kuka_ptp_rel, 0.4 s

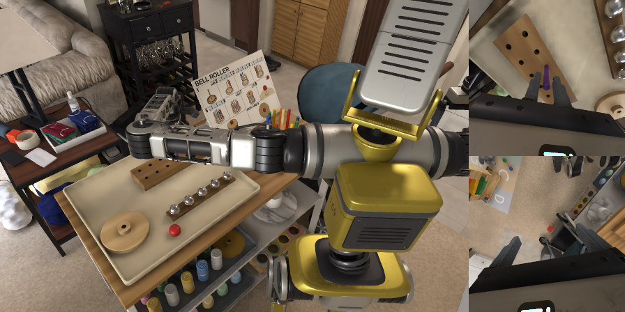R joints 44 85 -18 126 -77 113 -139, 298 -358 294, 0 0 -100, 0 100 0, 110. L joints 65 83 -75 85 -92 79 -89, 386 526 117, 0 0 -100, -100 1 0, 25. Torso joints 393. Base. Camera -483 281 858, 74 2 -67, 3 -100 0

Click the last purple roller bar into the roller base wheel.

R: PTP_REL {A1 -0.02, A2 0.05, A3 0.01, A4 0.01, A5 0.02, A6 -0.04, A7 -0.01}
L: GRIP(0.0)
